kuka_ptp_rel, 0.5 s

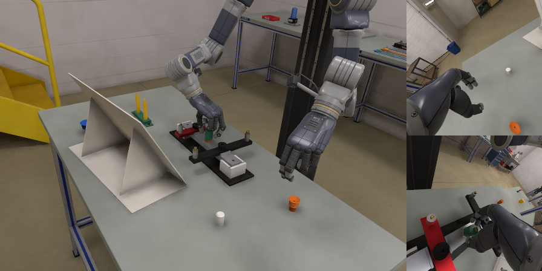R joints 15 30 -54 72 60 -90 -90, 381 -2 88, 1 0 -100, -57 82 -1, 37, tips 15 21 124, 24 73 126, 7 72 125, -10 41 66, -21 39 60. L joints 70 12 -37 109 18 -82 -15, 422 398 195, 0 0 -100, -97 -24 0, 44, tips 15 -17 124, 23 -76 126, 6 -76 125, -10 -40 66, -21 -39 59. Torso joints 770. Base. Camera 962 792 635, -50 -71 -50, -83 55 5

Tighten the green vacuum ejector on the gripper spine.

R: PTP_REL {A1 -20.05, A2 17.92, A3 -11.08, A4 -21.62, A5 6.93, A6 -15.29, A7 -45.84}
R: GRIP(37.0)
L: PTP_REL {A1 0.02, A2 0.00, A3 0.01, A4 0.23, A5 0.00, A6 -0.19, A7 0.04}
L: GRIP(44.6)
